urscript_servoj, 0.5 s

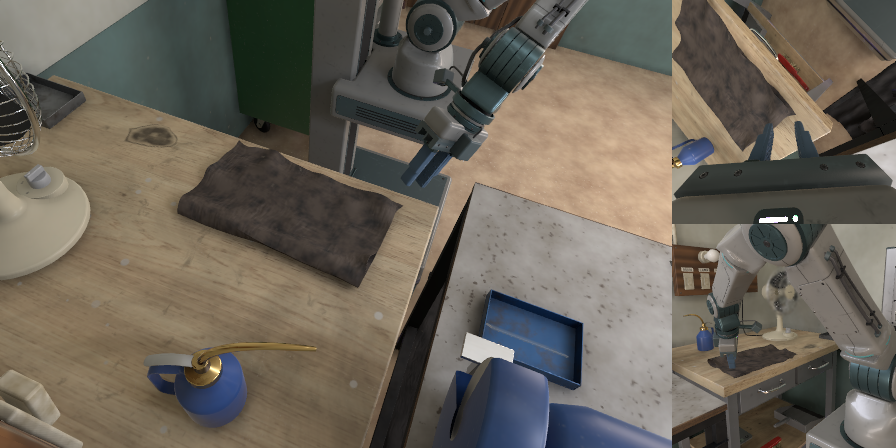R joints 4 42 -84 121 33 37 119, 144 -446 69, -32 -35 -88, 59 65 -47, 30. Torso joints 330. Camera 162 -979 590, -16 59 -79, 93 36 8
servoj([0.0773, 0.7326, -1.4622, 2.1172, 0.5761, 0.6524, 2.0809])
rq_move(186)
set_torso([0.330])

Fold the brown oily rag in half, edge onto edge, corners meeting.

servoj([0.3473, 0.5589, -1.3830, 1.9372, 0.5308, 0.9926, 1.9429])
rq_move(131)
